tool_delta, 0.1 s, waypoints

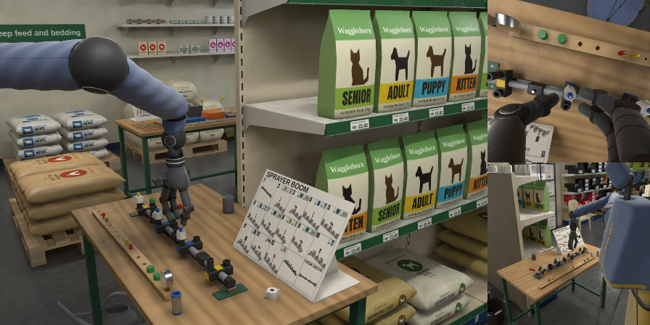R -221 577 1364, 0 100 0, -66 0 76, 34, tips 0 -29 176, 15 28 177, -15 28 177. Base. Camera 1584, 0 28 96, 100 1 0

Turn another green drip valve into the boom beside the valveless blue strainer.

R519495501500500475505t500497500i500502500m500503500 B500500500
